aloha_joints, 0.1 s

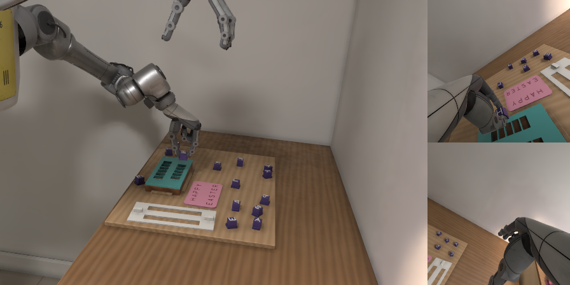R joints 103 40 -56 84 -108 98 -118, 630 6 1322, 0 0 -100, 100 0 0, 104, tips 9 -10 133, 25 112 135, 7 113 135, -11 113 131. L joints 18 59 -37 136 22 -92 76, 521 320 950, 0 0 -100, -95 -30 0, 7, tips 16 -33 134, 17 -64 136, 7 -48 68, -11 -46 60. Torso joints 780. Base. Camera 901 -885 1431, -22 92 -33, 96 27 9
[0.313, 1.033, -0.637, 2.379, 0.379, -1.610, 1.335, 0.07, 0.016, -0.033, 0.134, 0.017, -0.064, 0.136, 0.007, -0.048, 0.068, -0.011, -0.046, 0.060, 1.801, 0.693, -0.985, 1.460, -1.888, 1.711, -2.055, 1.00, 0.009, -0.010, 0.133, 0.025, 0.112, 0.135, 0.007, 0.113, 0.135, -0.011, 0.113, 0.131, 0.780, 0.000, 0.000, 0.000]

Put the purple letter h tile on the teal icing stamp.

[0.299, 1.022, -0.686, 2.387, 0.356, -1.533, 1.269, 0.00, 0.016, -0.045, 0.131, 0.018, -0.053, 0.132, 0.007, -0.048, 0.068, -0.011, -0.046, 0.061, 1.801, 0.693, -0.986, 1.459, -1.888, 1.711, -2.055, 1.00, 0.009, -0.010, 0.133, 0.025, 0.112, 0.135, 0.007, 0.113, 0.135, -0.011, 0.113, 0.131, 0.781, 0.000, 0.000, 0.000]
